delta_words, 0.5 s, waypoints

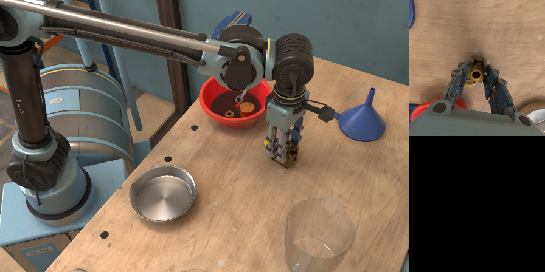R 133 766 619, 1 100 0, -66 0 -75, 40. Camera 1701, -5 76 65, 100 7 0

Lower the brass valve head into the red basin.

R left 1 cw 1 open 15
